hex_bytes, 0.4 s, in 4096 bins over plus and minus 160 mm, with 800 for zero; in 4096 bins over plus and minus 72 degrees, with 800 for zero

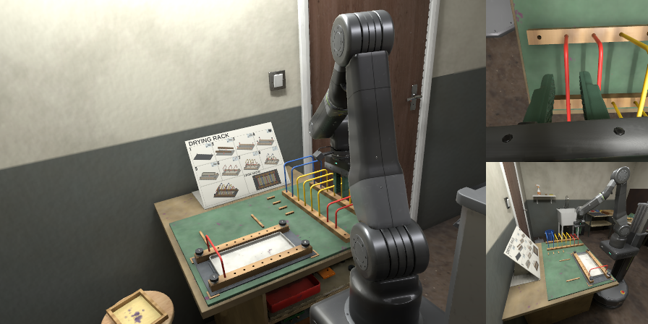R 270 529 988, -1 100 -1, -46 0 89, 26. Base. Camera 690, -4 37 93, 99 10 0

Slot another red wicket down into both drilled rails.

7EC7FE8B17F47FD839C45800800800
